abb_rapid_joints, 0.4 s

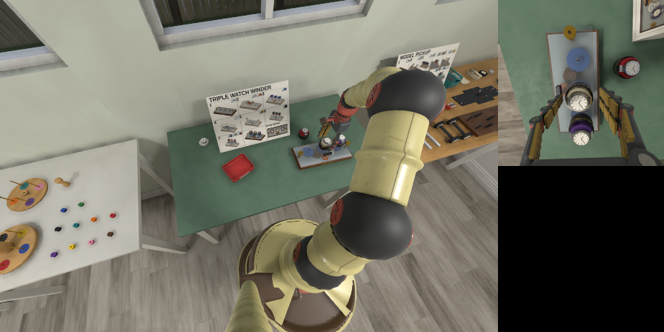R joints 27 15 44 76 0 46 56, 564 -267 105, -1 0 -100, 99 13 -1, 81. Torso joints 254. Base. Camera 43 182 887, 47 -4 -88, -9 -100 0
MoveAbsJ [26.5,14.5,43.7,75.9,-0.4,46.0,56.2], vmax, fine, tool0;
g_MoveTo 80.8;
Set_torso [253.7];
Set_base [0.0,0.0,0.0];

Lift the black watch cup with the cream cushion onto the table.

MoveAbsJ [26.5,15.4,44.3,75.8,-0.5,44.5,56.2], vmax, fine, tool0;
